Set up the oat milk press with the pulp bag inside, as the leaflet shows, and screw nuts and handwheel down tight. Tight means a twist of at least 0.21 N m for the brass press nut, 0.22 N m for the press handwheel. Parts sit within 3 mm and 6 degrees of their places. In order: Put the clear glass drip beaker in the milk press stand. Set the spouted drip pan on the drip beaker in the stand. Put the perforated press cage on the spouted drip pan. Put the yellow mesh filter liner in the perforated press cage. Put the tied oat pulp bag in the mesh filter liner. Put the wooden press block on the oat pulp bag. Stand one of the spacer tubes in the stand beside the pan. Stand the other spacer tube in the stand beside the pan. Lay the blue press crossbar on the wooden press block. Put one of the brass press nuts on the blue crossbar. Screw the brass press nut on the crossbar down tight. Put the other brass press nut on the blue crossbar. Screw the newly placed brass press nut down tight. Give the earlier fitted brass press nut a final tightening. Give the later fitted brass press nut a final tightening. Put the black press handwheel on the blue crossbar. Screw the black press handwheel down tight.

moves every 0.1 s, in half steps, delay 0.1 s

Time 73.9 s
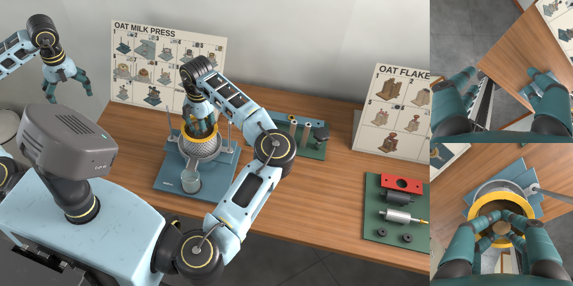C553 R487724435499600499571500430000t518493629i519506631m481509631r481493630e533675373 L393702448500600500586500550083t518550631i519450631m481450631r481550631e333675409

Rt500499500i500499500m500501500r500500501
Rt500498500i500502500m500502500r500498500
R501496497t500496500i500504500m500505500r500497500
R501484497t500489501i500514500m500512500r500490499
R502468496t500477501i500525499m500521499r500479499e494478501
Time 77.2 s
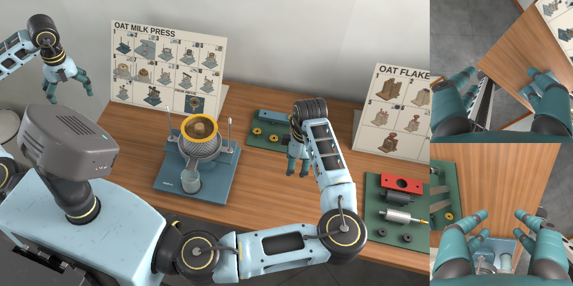C553 R556727403500600500487500401042t519471631i519529631m481529631r481471631e561679327 L393701448500600500586500550083t518550631i519450631m481450631r481550631e333675409

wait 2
B503497505
B512490518
B525481536
B536473552
B542468561
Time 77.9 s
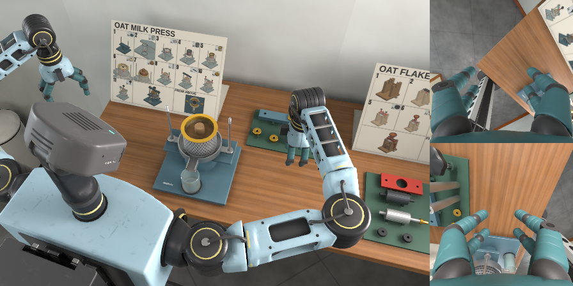C553 R557727419500600501496501400042t519471631i519529631m481529631r481471631e569679345 L391701449500600500582500558083t518550631i519450631m481450631r481550631e336675406

B543467563
B538471556
B528478543
B516488524
hold
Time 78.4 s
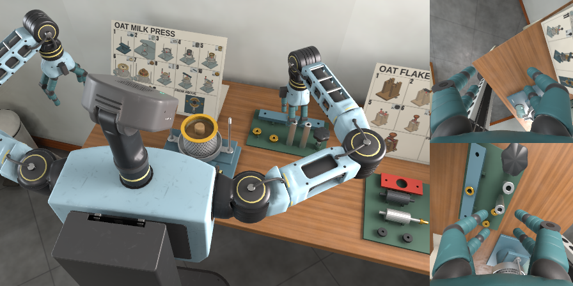C553 R558728453500600500514500401042t519471631i519529631m481529631r481471631e582679379 L389702453500600500570500571083t518550631i519450631m481450631r481550631e341675398

hold
hold
hold
hold
hold
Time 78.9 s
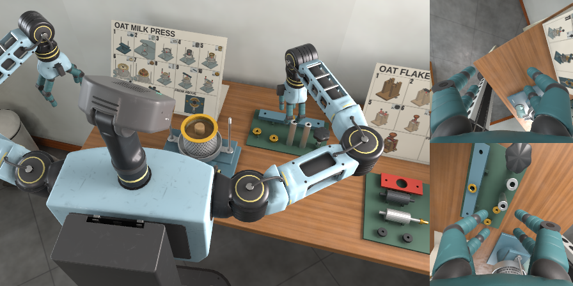C553 R557727452500600500514500401042t519471631i519529631m481529631r481471631e582679379 L388702452500600500570500571083t518550631i519450631m481450631r481550631e341675399

hold
hold
R498512492
R498528489
R500546488
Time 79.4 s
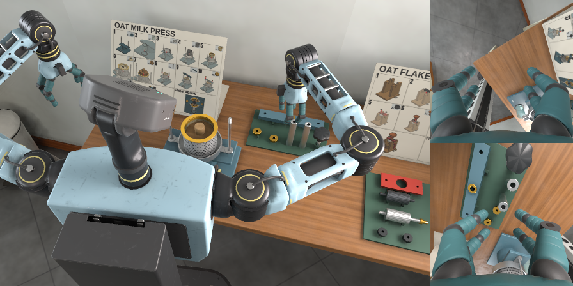C553 R557729451500600500514500401042t519471631i519529631m481529631r481471631e582679379 L388701452500600500570500571083t518550631i519450631m481450631r481550631e341675399

R501554490
R500552493
R500546496
R501528497
hold
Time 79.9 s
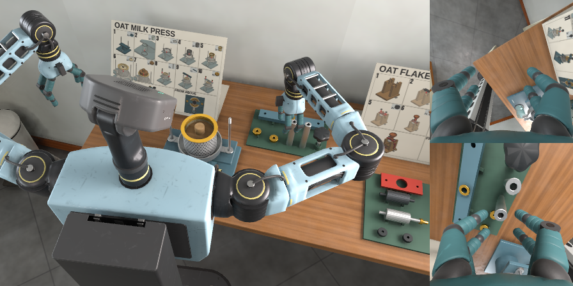C553 R557739450500600500514500401042t519471631i519529631m481529631r481471631e582682378 L388701452500600500570500571083t518550631i519450631m481450631r481550631e341675399

hold
hold
hold
R499500498t500512500i500488500m500488500r500512500
hold
Rt500512500i500487500m500487500r500513500
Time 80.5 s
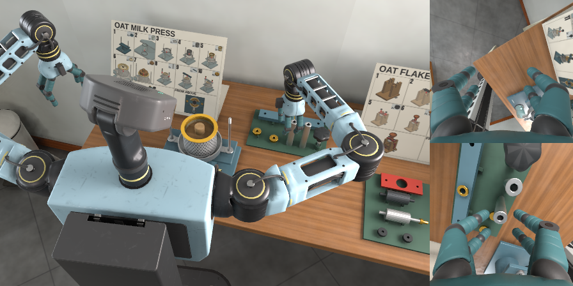C553 R557740450500600500514500401027t519479631i519522632m481522632r481478631e583682378 L388701452500600500570500571083t518550631i519450631m481450631r481550631e341675399

Rt500504500i500496499m500496499r500504499
Rt500505498i500492497m500492497r500508497
Rt500509497i500486495m500486495r500514495
Rt500513495i500480492m500481492r500519492
hold
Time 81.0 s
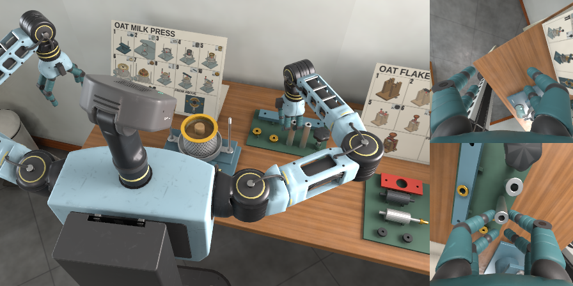C553 R557740450500600500514500401014t519485630i519515631m481507628r481494627e583682378 L388701452500600500570500571083t518550631i519450631m481450631r481550631e341675399

R501490497t500512495i500481492
R499476498m500491496r500509496
R492458498500502500500
R480442498500504500500
R454430498500506500500
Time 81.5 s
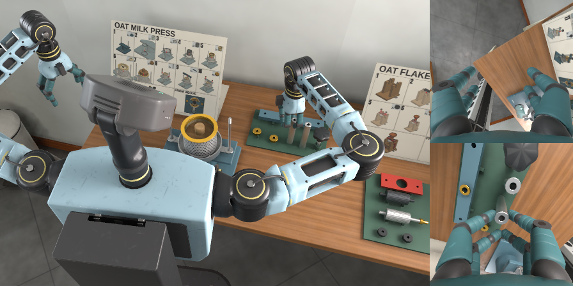C553 R556735450500600500513500401014t519485630i519515631m481506627r481494627e582681378 L388701452500600500570500571083t518550631i519450631m481450631r481550631e341675399

R421420497500510500500
R393412497500512500500
R374408497500514500500e467462558 L499500498
R367408497500516500500e456452566
R364406496500518500500
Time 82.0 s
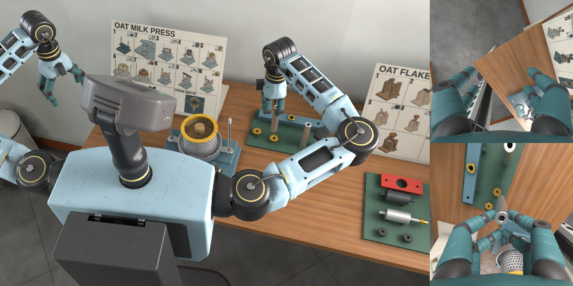C553 R536717450500600501504501400014t519485630i519515631m481506627r481494627e578675387 L388702453500600500570500571083t518550631i519450631m481450631r481550631e341675399

R364408496498518501500
R363408494498518501500
R363410494498518501500
R360412494500518500500
R358416493501518502500e403430552
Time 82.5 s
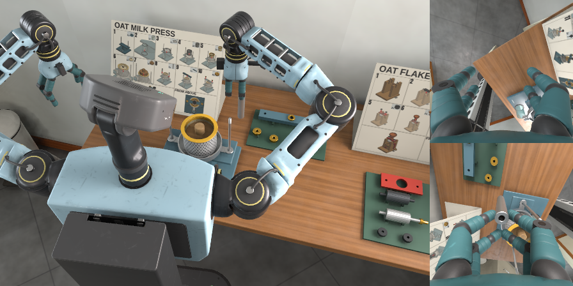C553 R508699450501600500491500400014t519485630i519515631m481506627r481494627e563664401 L388702453500600500570500571083t518550631i519450631m481450631r481550631e341675399

R356422490501518502500e396424540
R354426488501518502500e387428534
R354432484501518502500e381440531
R356438482501516502500
R363444483501512502500
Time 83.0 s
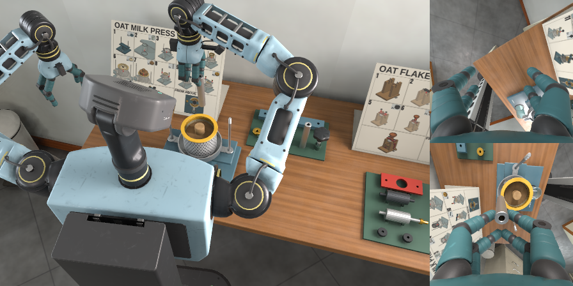C553 R478684448501600500479500402014t519485630i519515631m481506627r481494627e540650409 L388702452500600500570500571083t518550631i519450631m481450631r481550631e341675399

R383454485501508502500
R412466486501506502500
R445480491
R475490494
hold
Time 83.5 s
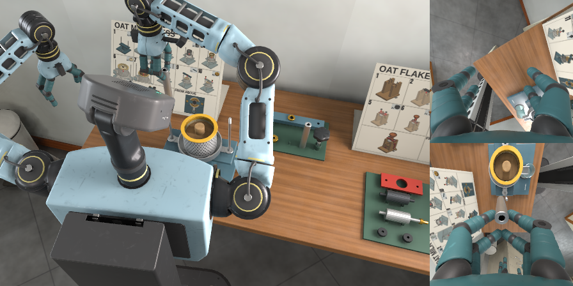C553 R460677446501600500474500403014t519485630i519515631m481506628r481494627e523646410 L388702452500600500570500571083t518550631i519450631m481450631r481550631e341675399

hold
R502498496501500502500
hold
hold
hold
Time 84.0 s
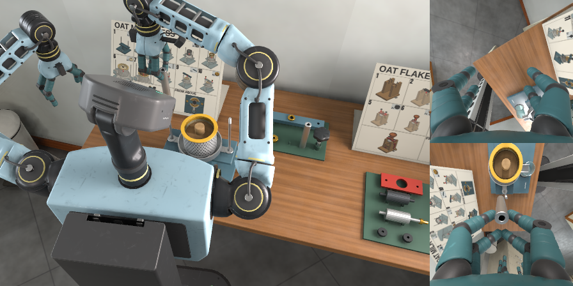C553 R460677446500600501474501403014t519485630i519515631m481506628r481494627e523646410 L388702453500600500570500571083t518550631i519450631m481450631r481550631e341675399

R501500495
R499500491498500501500
R499502487
R498502485
R500504484498500501500
R500504484
